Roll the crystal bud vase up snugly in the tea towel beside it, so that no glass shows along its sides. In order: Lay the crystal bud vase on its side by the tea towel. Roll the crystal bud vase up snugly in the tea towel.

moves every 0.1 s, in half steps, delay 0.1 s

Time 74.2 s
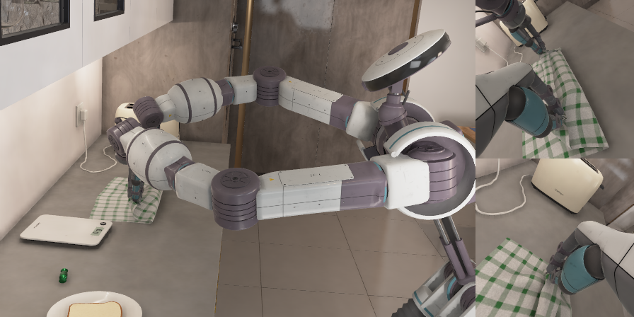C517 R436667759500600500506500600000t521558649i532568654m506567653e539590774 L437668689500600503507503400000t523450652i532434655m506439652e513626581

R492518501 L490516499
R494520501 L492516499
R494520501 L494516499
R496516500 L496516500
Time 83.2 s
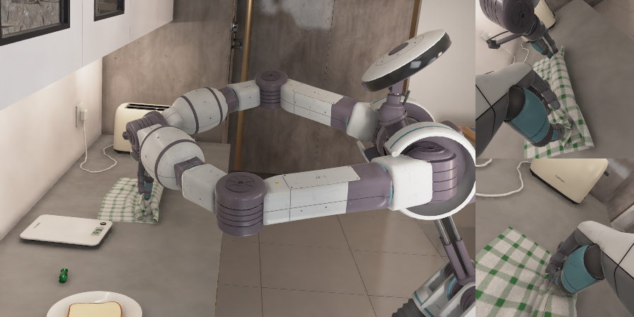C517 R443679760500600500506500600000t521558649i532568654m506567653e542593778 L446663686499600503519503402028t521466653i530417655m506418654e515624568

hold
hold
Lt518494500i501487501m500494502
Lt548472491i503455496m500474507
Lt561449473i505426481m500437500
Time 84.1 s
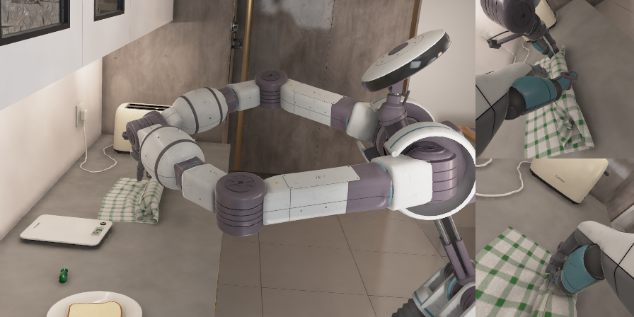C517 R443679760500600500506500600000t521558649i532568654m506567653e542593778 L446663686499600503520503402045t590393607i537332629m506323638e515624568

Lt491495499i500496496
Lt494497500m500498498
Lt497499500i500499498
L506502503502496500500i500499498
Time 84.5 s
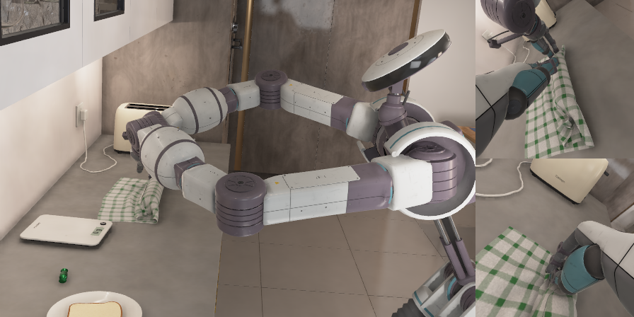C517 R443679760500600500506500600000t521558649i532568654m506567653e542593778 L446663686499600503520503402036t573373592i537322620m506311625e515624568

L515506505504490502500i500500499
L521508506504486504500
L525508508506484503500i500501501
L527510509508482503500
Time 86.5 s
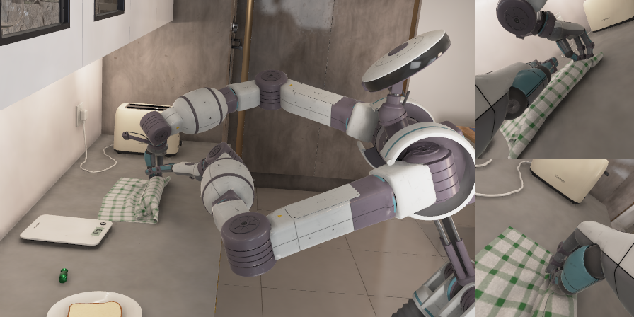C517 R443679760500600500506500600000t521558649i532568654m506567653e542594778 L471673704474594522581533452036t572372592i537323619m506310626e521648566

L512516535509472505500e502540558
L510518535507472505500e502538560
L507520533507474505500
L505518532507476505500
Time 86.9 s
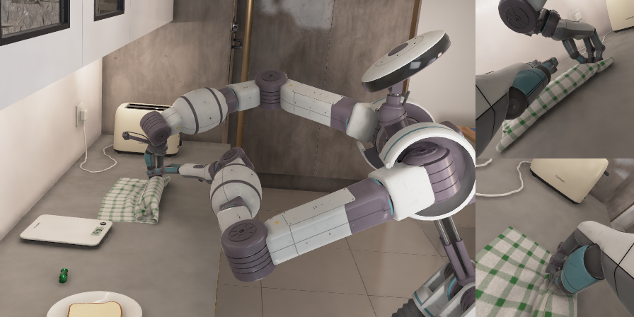C517 R443679760500600500506500600000t521558649i532568654m506567653e542593778 L473676711467592522588539472036t572372592i537323619m506310626e522656577

L505522530507476505500
L503518530505478506500
L501518528504478504500
L501516526504480504500e505516550
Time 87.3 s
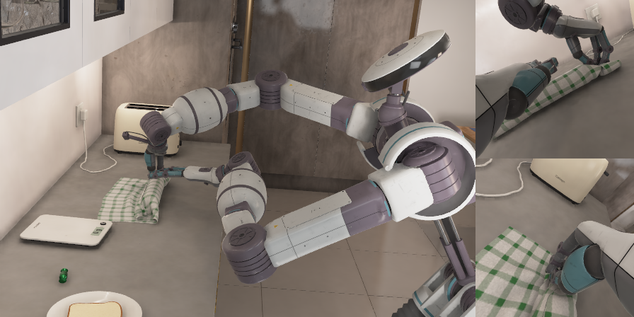C517 R443679760500600500506500600000t521558649i532568654m506567653e542593778 L474679717460589521590543489036t572372592i537323619m506310626e524663588

L500516524504482504500e507514546
L500516522504484504500e506512542
L498516520504486504500
L498512516504488504500
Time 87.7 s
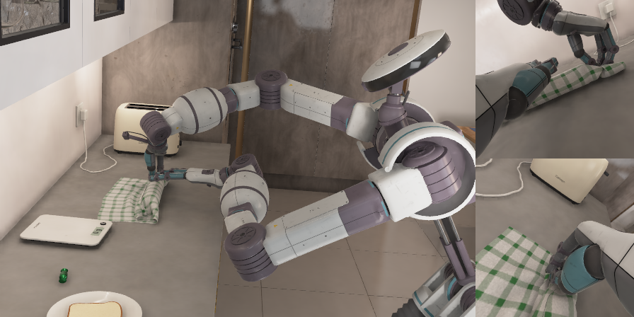C517 R443679760500600500506500600000t521558649i532568654m506567653e542593778 L474682722456587519589545503036t572372592i537323619m506310626e526667598

L497508514502490504500
L499504508500494502500
hold
hold
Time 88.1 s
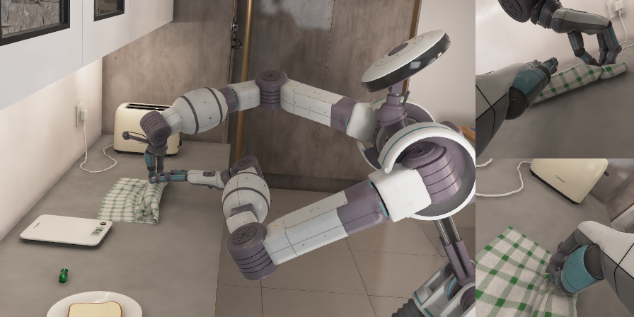C517 R443679760500600500506500600000t521558649i532568654m506567653e542593778 L473684725453586518588546510036t572372592i537323619m506310626e527669603

hold
L500504500
L500508500
L500512500
L500512498
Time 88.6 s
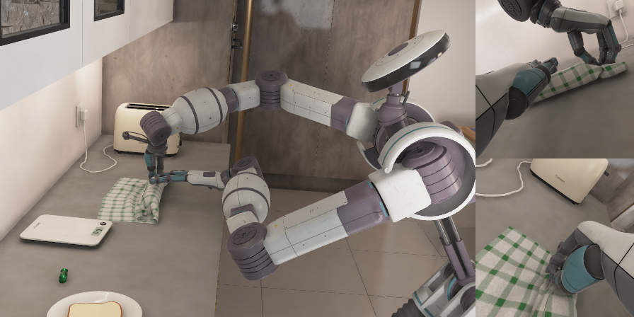C517 R443679760500600500506500600000t521558649i532568654m506567653e542593778 L473685725453586518588546510036t572372592i537323619m506310626e527669603

L502514500
L502514500
L502512502
L500508500
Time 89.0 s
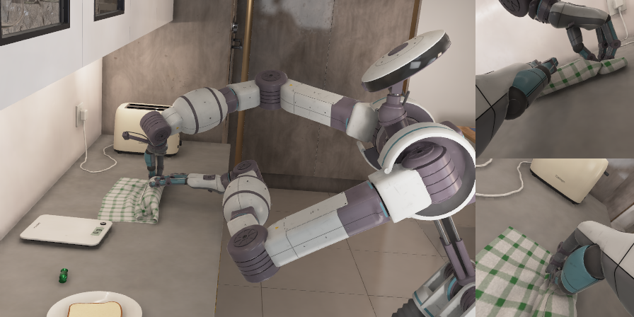C517 R443679760500600500506500600000t521558649i532568654m506567653e542593778 L473687725453586518588546510036t572372592i537323619m506310626e528671603

L496504500
L492502501
L488500501
L486500499e496492498
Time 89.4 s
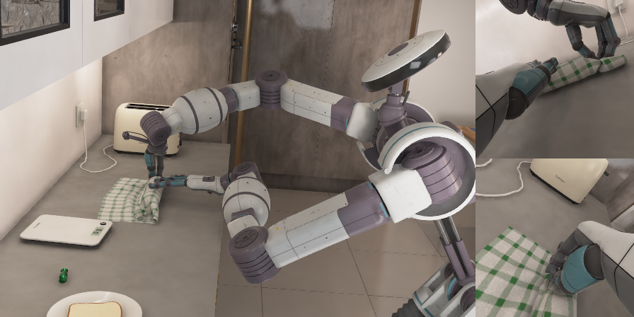C517 R443679760500600500506500600000t521558649i532568654m506567653e542593778 L473689725452586518588546510036t572372592i537323619m506310626e528671603

L484500500e494490499
L484500500
L484502500
L484500500
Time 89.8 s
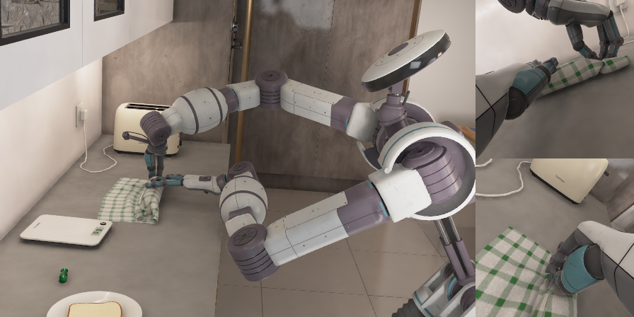C517 R443679760500600500506500600000t521558649i532568654m506567653e542593778 L470689725453586518588546510036t572372592i537323619m506310626e527670603

L482500500
L482500500
L482500500
L484500500
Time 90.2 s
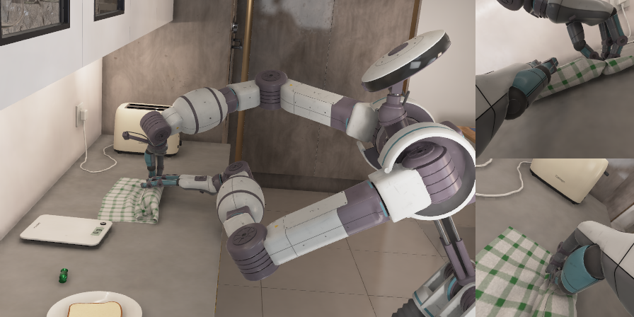C517 R443679760500600500506500600000t521558649i532568654m506567653e542593778 L466689725453586517588546510036t572372592i537323619m506310626e527669603

L484502500
L484502500e496494498
L484502500e496492498
L486500499e496494500
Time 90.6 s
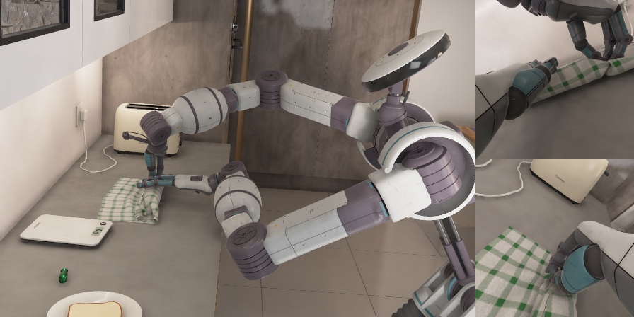C517 R443679760500600500506500600000t521558649i532568654m506567653e542593778 L463689725453586518588546510036t572372592i537323619m506310626e527668603

L488500499e498496500
L488502501
L492500501
hold
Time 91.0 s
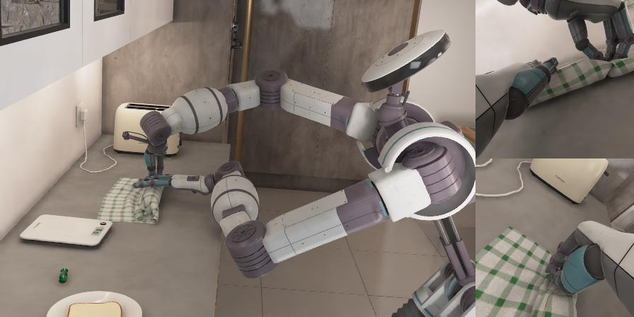C517 R443679760500600500506500600000t521558649i532568654m506567653e542593778 L460689725453586518588546510036t572372592i537323619m506310626e526667603

hold
hold
L500502500
L500506500
L500508500
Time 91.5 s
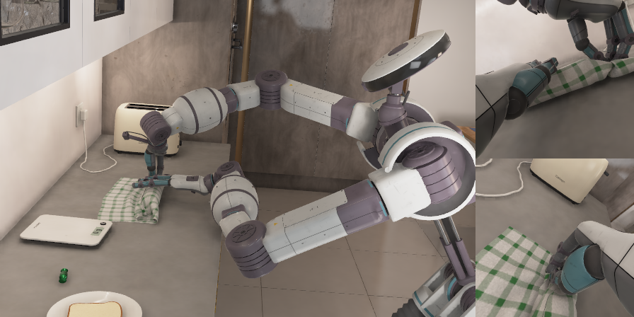C517 R443679760500600500506500600000t521558649i532568654m506567653e542593778 L460689725453586518588546510036t572372592i537323619m506310626e526667603

L500508500
L500508500
L500508500
L500508500
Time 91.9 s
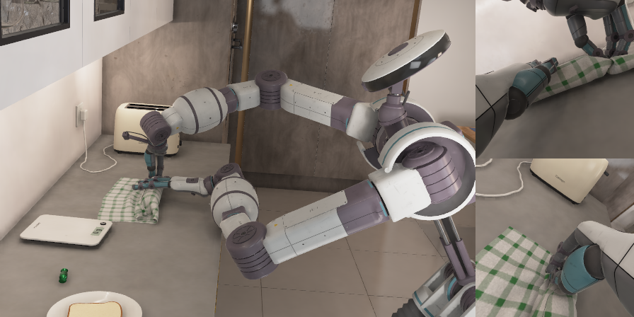C517 R443679760500600500506500600000t521558649i532568654m506567653e542593778 L460691725453586518588546510036t572372592i537323619m506310626e527668603

L500506500
hold
hold
hold
L494502499m500502502
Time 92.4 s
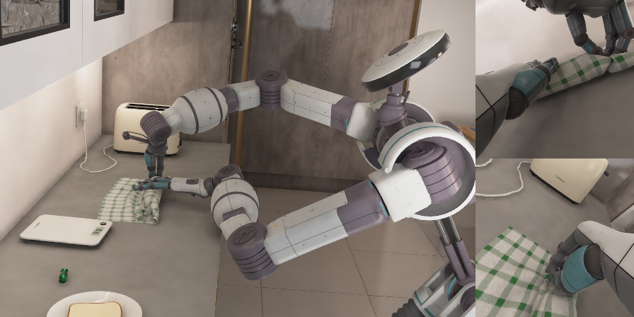C517 R443679760500600500506500600000t521558649i532568654m506567653e542593778 L460692725452586518588547510036t572372592i537323619m507309625e527669603

L490502499
L488502499m499502502
L488502499
L486502499
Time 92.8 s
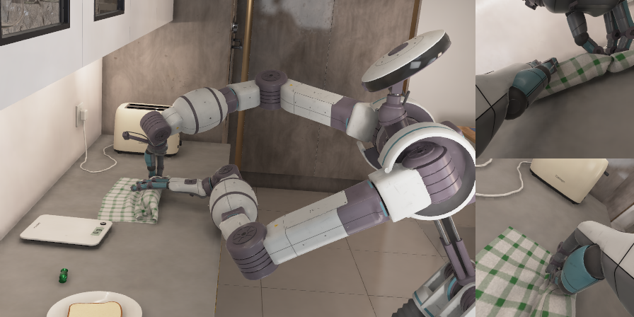C517 R443679760500600500506500600000t521558649i532568654m506567653e542593778 L458692724452586518588547510035t572372592i537323619m506311626e527669603

L484502500e496492500
L484502500m499500500e496492500
L484504502e496494502
L484504502e498496504
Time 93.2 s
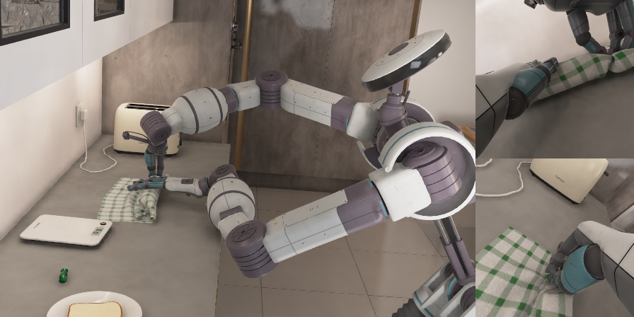C517 R443679760500600500506500600000t521558649i532568654m506567653e542593778 L455692724452586518588547510035t572372591i537323619m506311626e526667604

L482504502e498496504
L482502500m500500501e498496502
L484502500e498496502
L484500500e498496502
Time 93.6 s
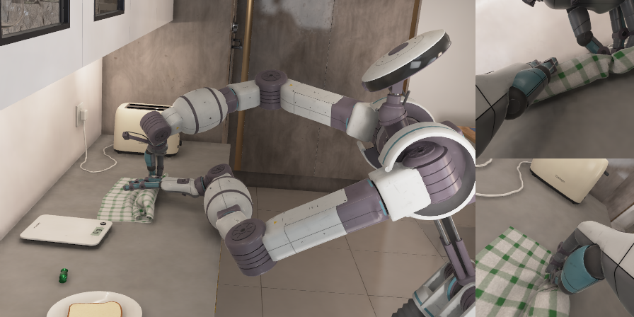C517 R443679760500600500506500600000t521558649i532568654m506567653e542593778 L452692724452586518588547510036t572372591i537323619m506310625e526667604

L484502502e498496502
L484502502e496498502
L486500499e498496502
L486500499e498496502
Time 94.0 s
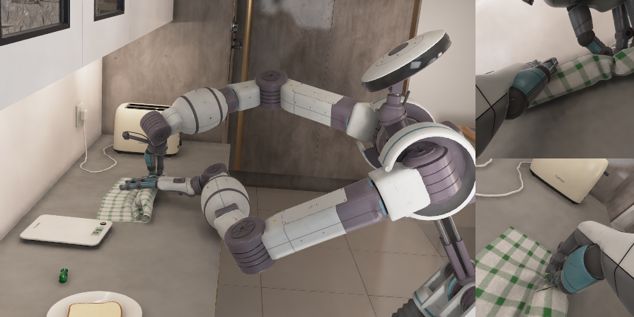C517 R443679760500600500506500600000t521558649i532568654m506567653e542593778 L449692725452586518588547510035t572372591i537323619m506310626e525666605

L486500499m501501500
L488502499m500500499
L490500499
Lm500499499
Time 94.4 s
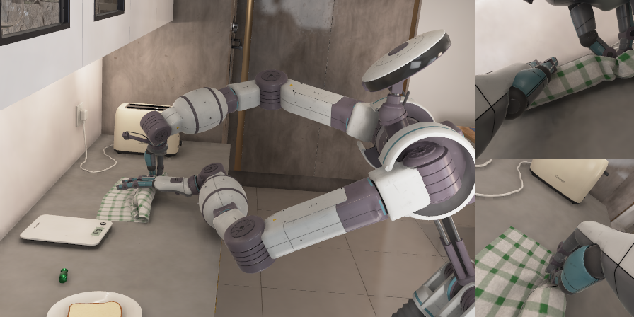C517 R443679760500600500506500600000t521558649i532568654m506567653e542593778 L446691725452586518588547510035t573372591i537323619m506311626e525665605

L496502500t500500501
hold
Lt499500501
hold
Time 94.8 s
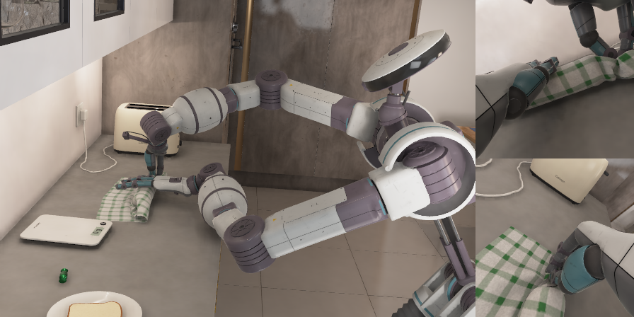C517 R443679760500600500506500600000t521558649i532568654m506567653e542593778 L446691725452586518588547510035t573372591i537323619m506310626e525665605

hold
Lt498500501
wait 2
R498502502t502511496i498488495m500496498 Lt498500501
R499502506t501499500i498495498m500499500
R499500508t500486503i499504500m500506501
R499500508t500487504i499502501m500503502
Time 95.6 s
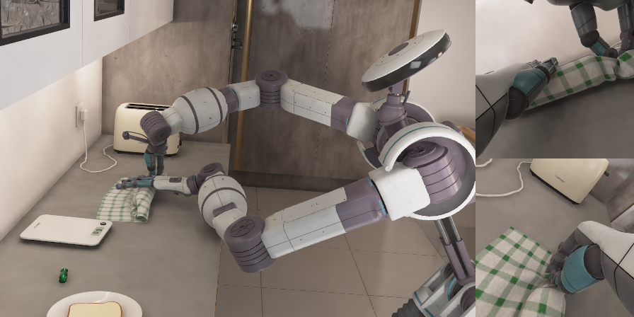C517 R443679761500600500506500600000t521556650i531568654m506568653e542593778 L446691725452586518588547510035t572372592i537323619m506310626e525665605

R499500508t500485503i499507501m500506501
R499500508t500494501i500503500m500502500
R499500508t500495500i500505500m500505500
R499498506t500495500i500506500m500506500
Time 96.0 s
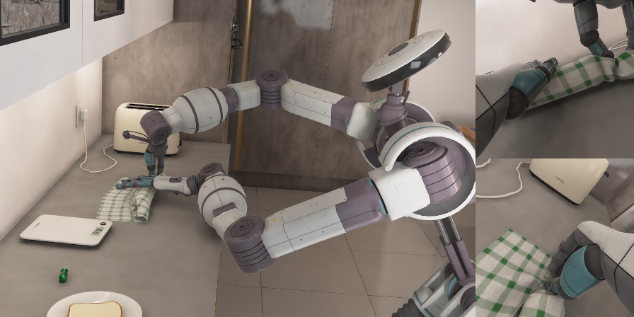C517 R443678762500600500506500600012t521542653i530573654m506573654e542593779 L446691725452586518588547510035t572372592i537323619m506310626e525665605

R498494504
R496488500 Lt498500501
R494484501
R494480499 Lt497500501
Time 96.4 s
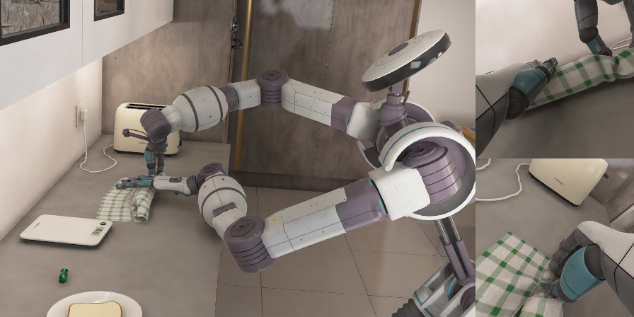C517 R442677763500600500506500600022t521537653i530579654m506579654e543593779 L446691725452586518588547510035t571372592i537323619m506310626e525665605

R494478501
R494478503 Lt497500501
R496476502 Lt497499501
R498474502500498500500 Lt497499501
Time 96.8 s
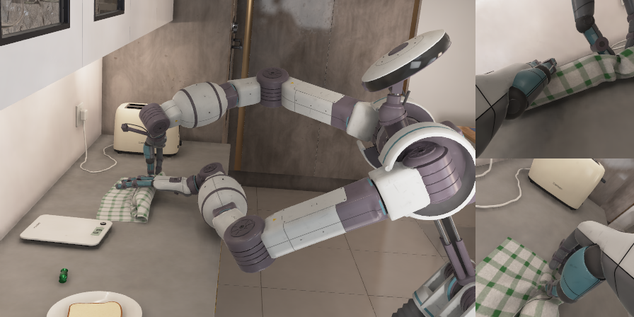C517 R441672763500600500506500600022t521537653i530579654m506579654e543591779 L446691725452586518588547510035t569371592i537323619m506310626e525665605

R498472504 Lt498500501
R501474506500496500500 Lt497499501
R500476504500496500500 Lt497499501
R500476504500494500500 Lt498500501
